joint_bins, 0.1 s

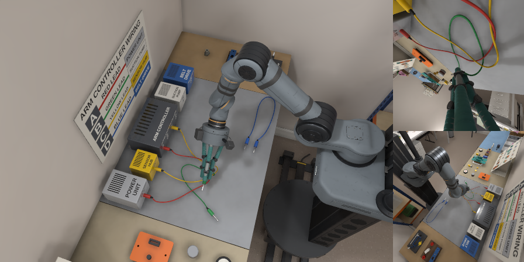R joints -6 13 48 121 -95 -55 119, 521 186 882, -3 70 -72, 3 -72 -70, 16. Torso joints 772. Camera 413 615 1963, 16 -48 -86, -95 -30 -1

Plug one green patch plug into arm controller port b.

125 137 126 139 150 131 116 16 128
